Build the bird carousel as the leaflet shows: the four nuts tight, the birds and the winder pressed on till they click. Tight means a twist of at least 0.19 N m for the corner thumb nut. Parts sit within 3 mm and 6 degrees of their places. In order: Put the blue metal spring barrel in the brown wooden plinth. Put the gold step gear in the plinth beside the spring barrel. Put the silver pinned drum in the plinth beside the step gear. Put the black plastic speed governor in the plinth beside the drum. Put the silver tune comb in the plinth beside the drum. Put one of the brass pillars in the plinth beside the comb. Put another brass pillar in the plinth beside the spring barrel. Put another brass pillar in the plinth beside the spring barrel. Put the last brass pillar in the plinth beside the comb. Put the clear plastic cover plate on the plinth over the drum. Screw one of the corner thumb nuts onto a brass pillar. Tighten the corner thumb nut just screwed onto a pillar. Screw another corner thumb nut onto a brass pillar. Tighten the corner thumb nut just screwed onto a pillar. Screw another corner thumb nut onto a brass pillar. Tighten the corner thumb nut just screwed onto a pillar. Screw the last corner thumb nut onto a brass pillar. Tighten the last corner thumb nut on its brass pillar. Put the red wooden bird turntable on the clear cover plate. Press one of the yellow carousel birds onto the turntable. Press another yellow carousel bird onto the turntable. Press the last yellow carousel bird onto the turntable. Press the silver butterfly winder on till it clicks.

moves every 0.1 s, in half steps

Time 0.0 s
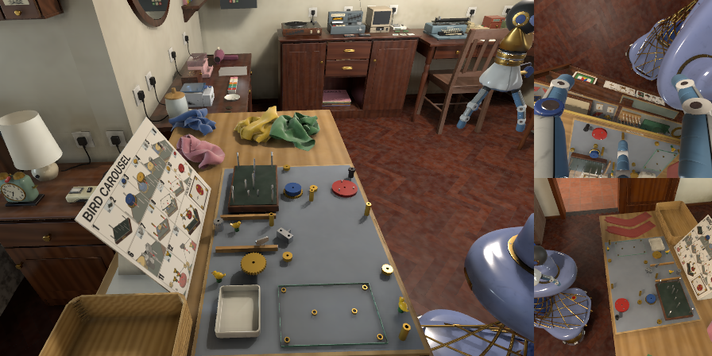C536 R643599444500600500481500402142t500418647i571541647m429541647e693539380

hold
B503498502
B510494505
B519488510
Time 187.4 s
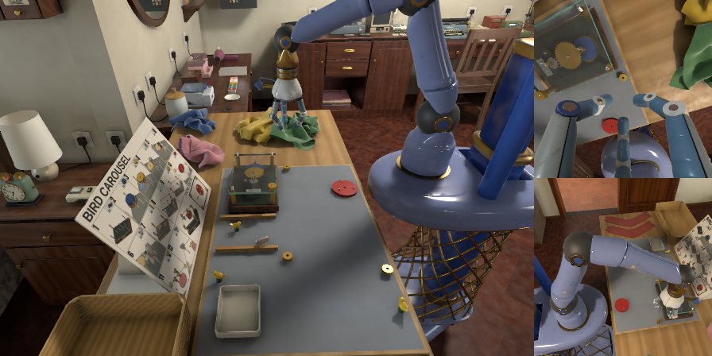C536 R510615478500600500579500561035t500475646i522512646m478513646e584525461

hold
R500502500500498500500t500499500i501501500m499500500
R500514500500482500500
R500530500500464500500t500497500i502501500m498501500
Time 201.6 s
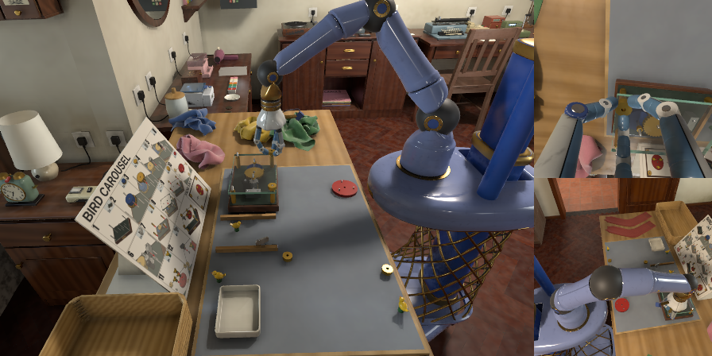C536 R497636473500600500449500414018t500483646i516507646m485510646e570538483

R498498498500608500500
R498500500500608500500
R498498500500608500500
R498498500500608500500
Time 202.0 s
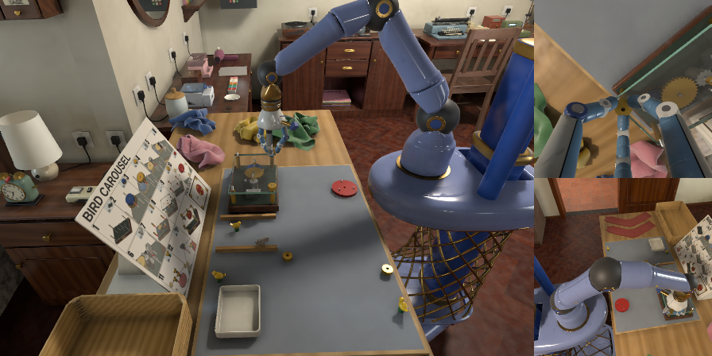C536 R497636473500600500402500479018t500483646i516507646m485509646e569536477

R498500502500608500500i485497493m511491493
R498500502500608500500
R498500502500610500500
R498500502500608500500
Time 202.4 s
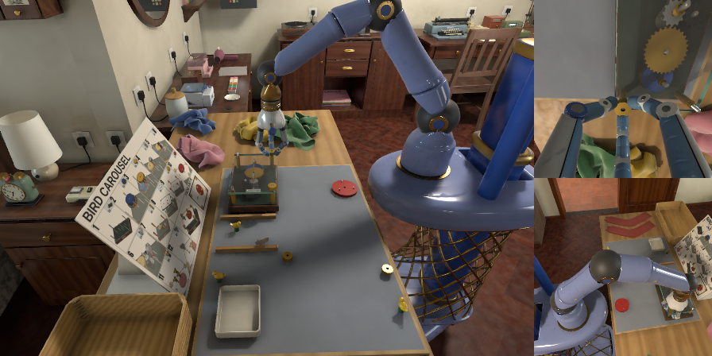C536 R497636473500600500417500556018t500483646i515507646m485508646e569535471

R498500502500608500500e499498482
R498500502500608500500
R500500502502610500500
R500500502502608500500
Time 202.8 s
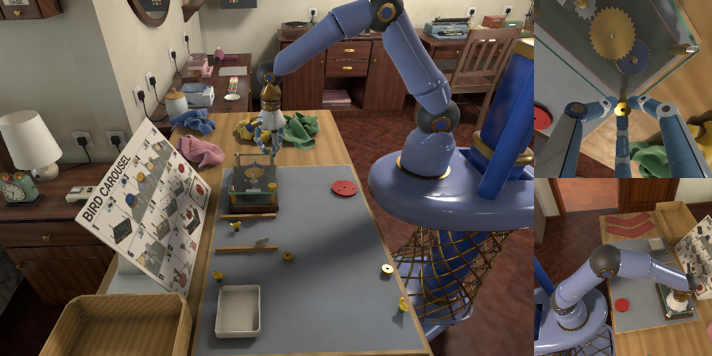C536 R497637473500600500485500599018t500483646i515507646m484508646e568535466

R500498502500608500500
R500498502500606500500
R500500502500610500500
R500500502500610500500
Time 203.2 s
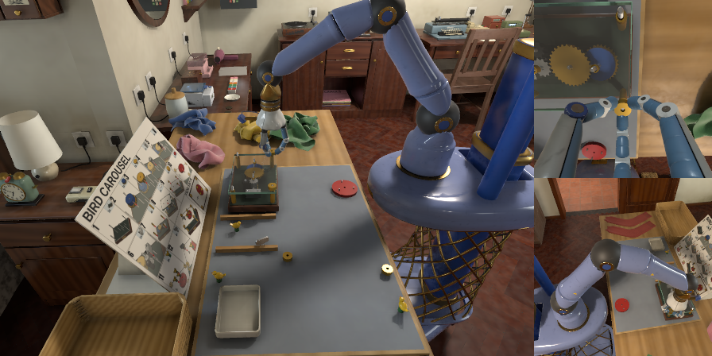C536 R497637473500600499562501579018t500483646i514508646m484508646e567535461

R500500500500608500500e497500482
R502500500500608500500i487497494m513492493
R502500500500600500500
R502500500500562498500
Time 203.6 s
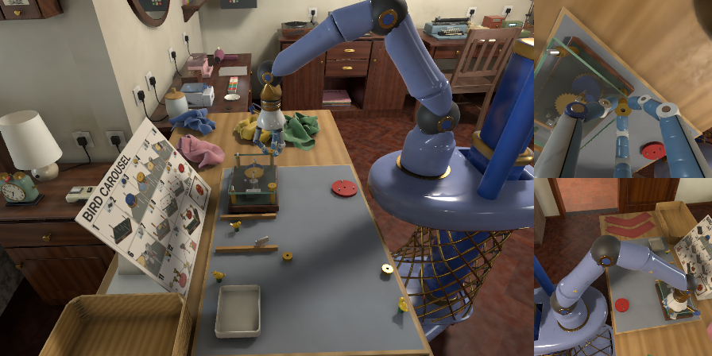C536 R497637473499600499599501511018t500483646i514508646m484508646e567535457

hold
R500498498502502500500
hold
R502500498500500500500
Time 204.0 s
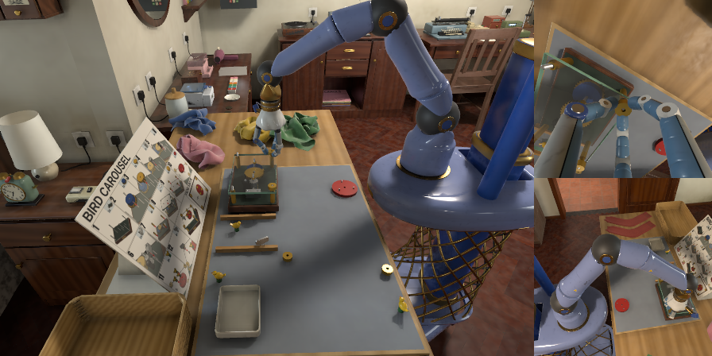C536 R497637473500600500600500501018t500483646i514508646m484509646e566535456

Rt500508497i490497496m510494495
R502498500500498500500t500503499i497499499m504498499
R502498500500494500500t500499500i501500500m499500500
R500500500500490500500t500499500i501501500m499501500
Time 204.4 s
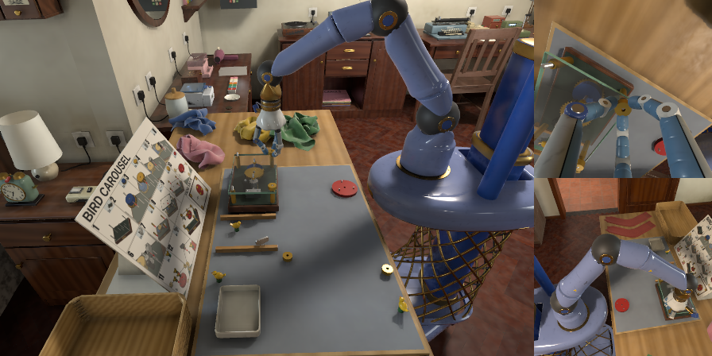C536 R497636473500600500600500503020t500482647i516508646m483509647e567535456

R500500500500480500500t500499500i501501500m498501500
R500500498500446500500t500498500i502502500m498501500
R500500500500412500500t500494500i505503500m496503500
R500500502500398500500i505503500
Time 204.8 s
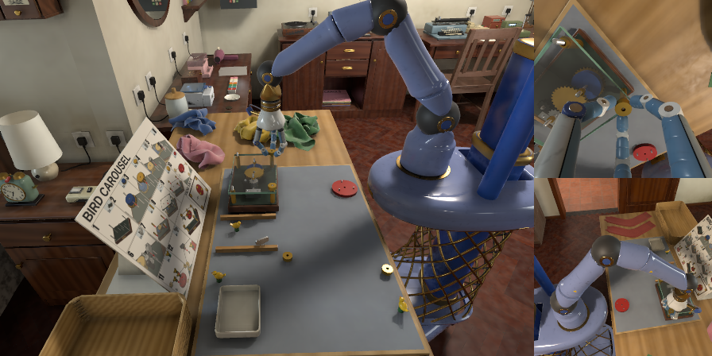C536 R497637473500600500591500541026t500479647i518510646m481510646e567535458

R500500502500394500500m498502500
R500498500500394500500
R500498500500396500500
R500500500500394500500e505500530
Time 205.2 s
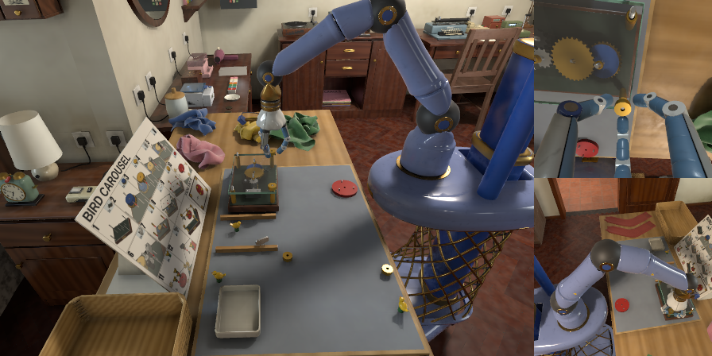C536 R497636473500600500535500594034t500475647i522513647m479512646e568534463

R500500500500394500500
R500500500498396500500
R500500500498396500500
R500500502500396500500
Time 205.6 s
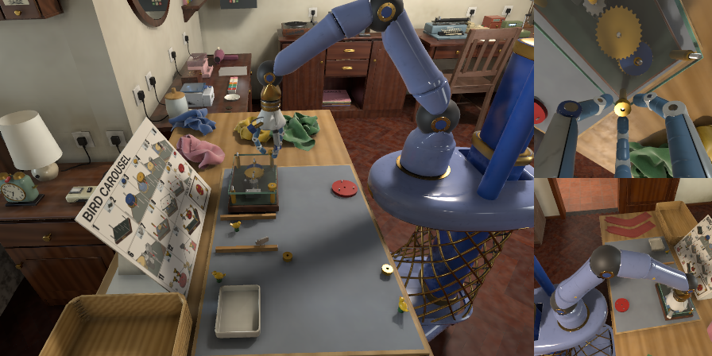C536 R497636473500600500457500590034t500475647i522513647m479512646e568535468

R500500500500394500500
R500500500500396500500
R500500500500394500500
R502500500500394500500
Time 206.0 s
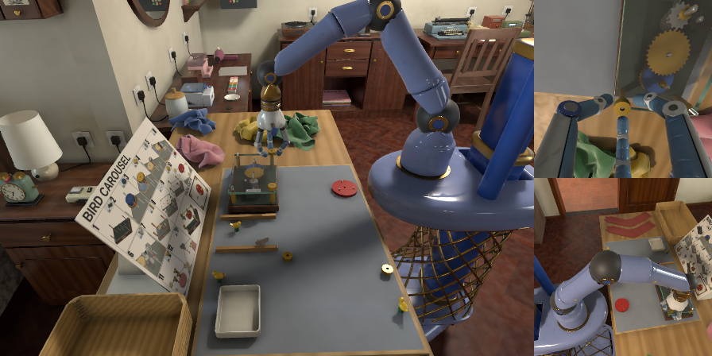C536 R497637473500600500405500532034t500475647i522513647m479512646e569535473

R502500500500394500500e503506530
R502498500500394500500
R500498500500394500500
R500500500500396500500
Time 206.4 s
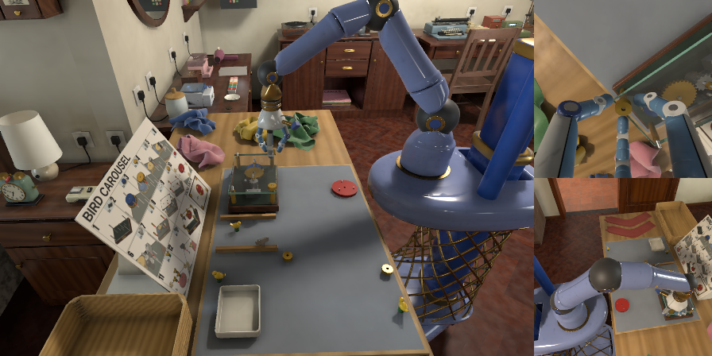C536 R497636473500600500411500454034t500475647i522513647m479512646e569536479

R500500500500396500500
R500500500500394500500
R500500500500394500500
R500498500500396500500e501514532
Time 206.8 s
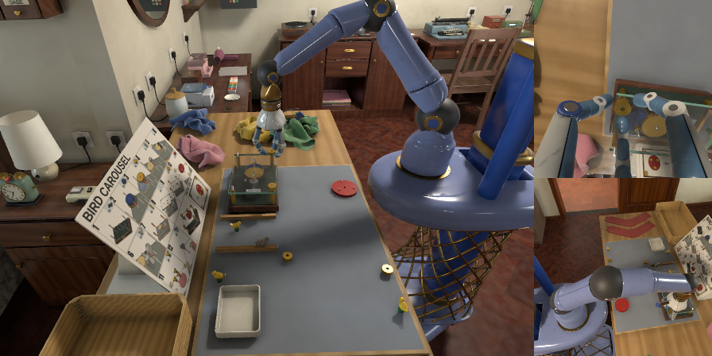C536 R497636473500600500471500404034t500475647i522513647m479512646e570538484

R500500500500394500500
R500500500500394500500
R500500500500402500500t500503500i498499500m502499500
R502500500500436500500t500506500i496498500m504498500
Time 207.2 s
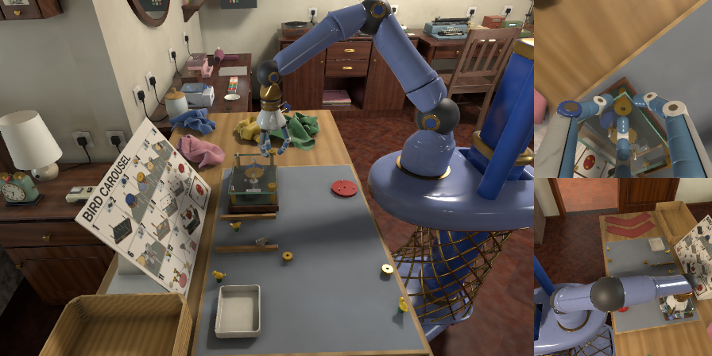C536 R497636473500600500546500411033t500476647i522512647m479512646e570542491

R502500502500474502500m504498500
R500500500t500506500i496497500m504498500
R500500500500500500500t500506500i496497500m504498500
Rt500501500i496497500m504498500
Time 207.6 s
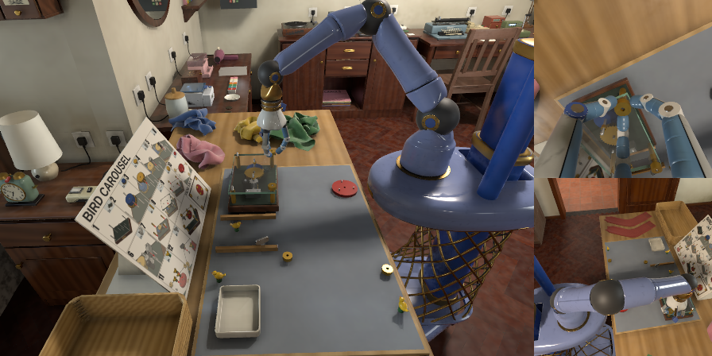C536 R497636473500600500557500418022t500482647i517510647m483510647e570542492

Ri495498500m500499500
R500500500500508500500t500505498i496498498m504498498
R500500500500546500500t500510496i492496496m509495496
R500500498500586500500t500511496i491495495m511494495
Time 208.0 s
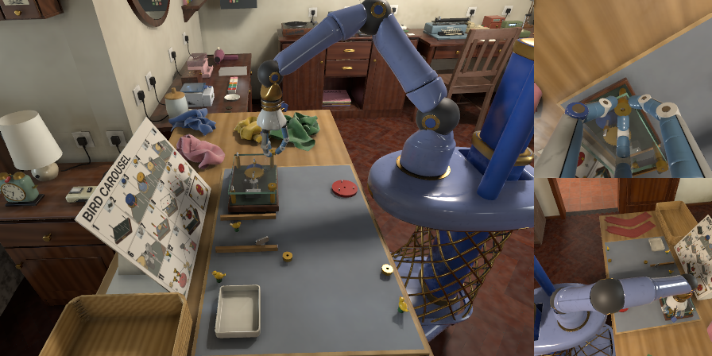C536 R497636473500600500543500410020t500483647i516509647m484510647e570541491

R500500498500604500500i490495494m510492494e498488476
R498498500500606500500t500511495i488494494m511492494
R498498500500608500500t500512494i487494493m512491493
R498498500500608500500i486493493m512490493
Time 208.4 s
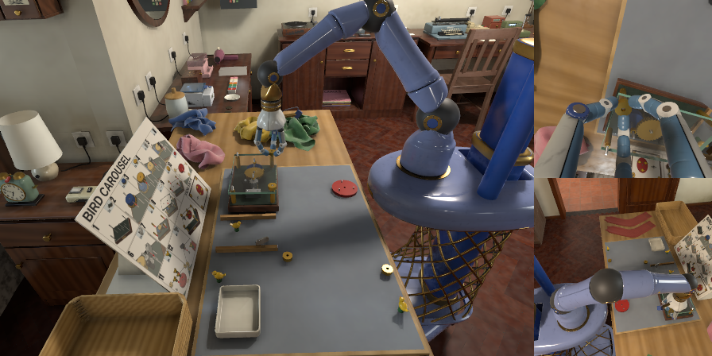C536 R497637473500600500466500406019t500484647i516508646m485510646e570538485

R498500500500608500500
R498500500500610500500
R498500500500610500500i485494493
R498500500500606500500
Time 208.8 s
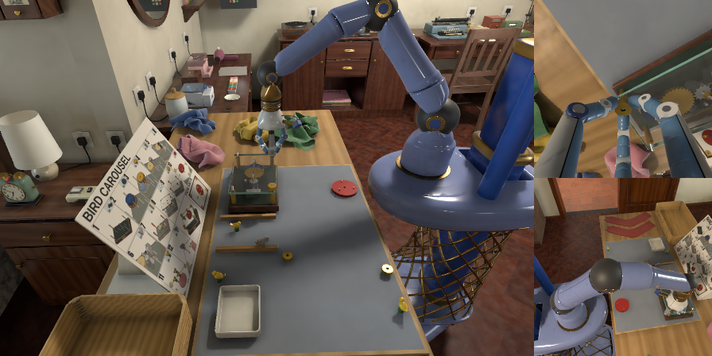C536 R497637473500600500408500461018t500483647i516508646m485510646e569536478

R500498500500606500500
R500498502500610500500
R500500502500608500500e499496482
R500500500500608500500
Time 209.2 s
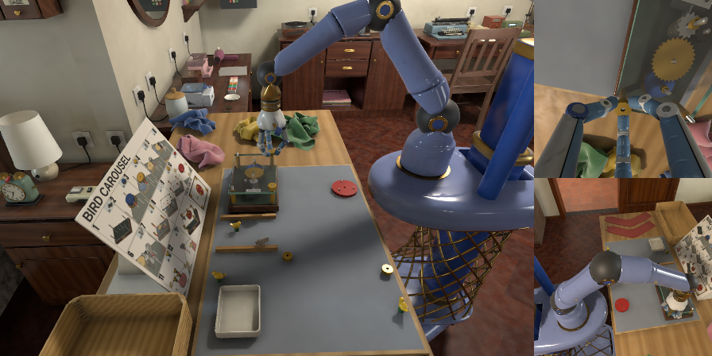C536 R497637473500600500409500540018t500483647i516508646m485509646e569535473

R500500500500606500500
R500498500500608500500
R500498500500608500500m511489493
R500500500500608500500
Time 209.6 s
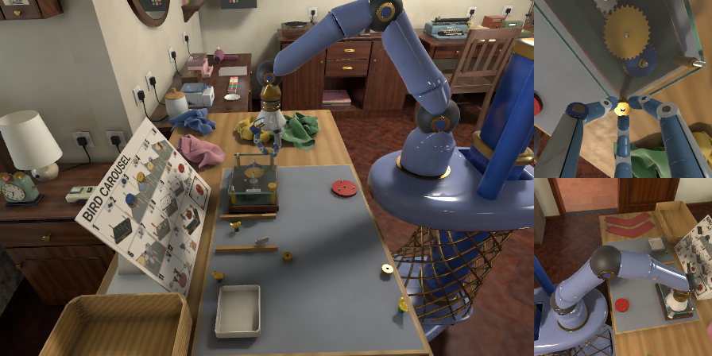C536 R497637473500600499466501594018t500484647i515509646m485509646e568535467

R500500502500608500500
R502498502502608500500
R502500502502608500500
R502500500500608500500e499500484
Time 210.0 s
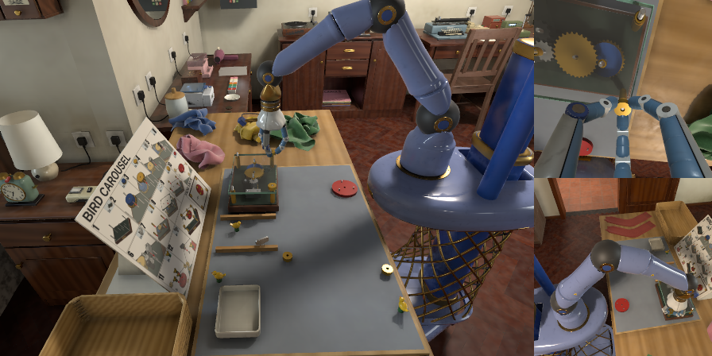C536 R497637473500600500546500589018t500483647i515509646m484509646e567534462

R502500500500608500500
R500500500500608500500
R500500500500608500500
R500498500500600500500i488493493m513491493
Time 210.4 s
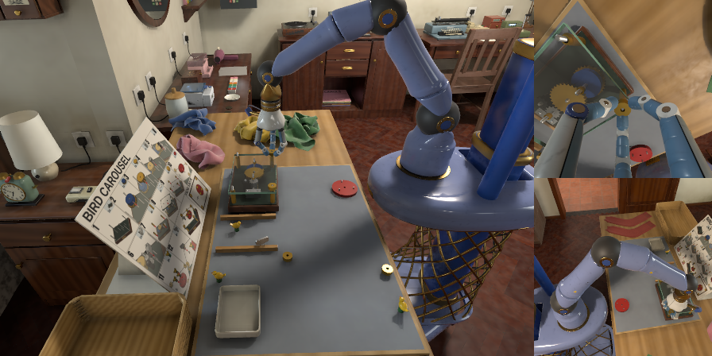C536 R497637473500600499596501528018t500483647i514509646m484508646e567535458

R500498500500564500500
hold
hold
hold
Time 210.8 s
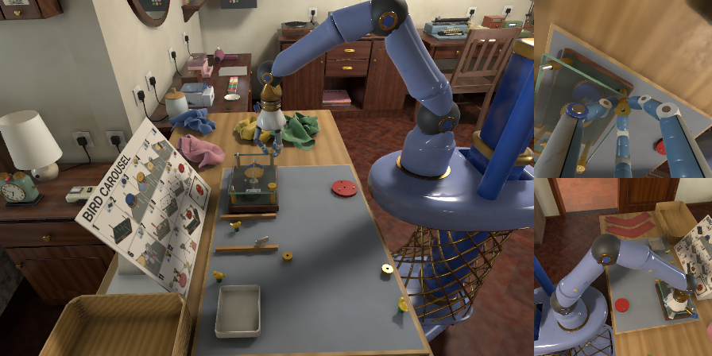C536 R497637473500600500600500500018t500483647i515508646m484509646e567535456

hold
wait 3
R500496500500498500500t500506498i494496497m507495497
R500496500500496500500t500499500i499500500m501500500
R500498500500490500500i501500500m499500500
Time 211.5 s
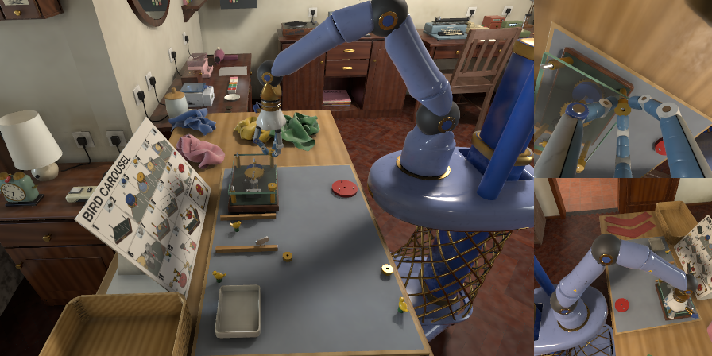C536 R497637473500600500600500502020t500483647i515509647m484509647e567535456

R500498500500480500500t500498500i501501500m499501500
R500500500500448500500i502501499m498501499
R500500500500414500500t500497499i502501499m498501499
R500500500500398500500t500494500i505503500m495503500
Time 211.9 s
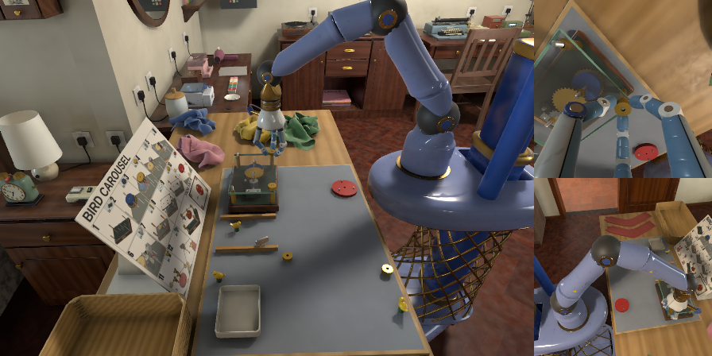C536 R497636473500600500592500539024t500480647i517510646m482510646e567535458

R502500500500394500500m496502500
R502500500500396500500m498502500
R500500500500394500500t500499500e504498528
R500500498500396500500
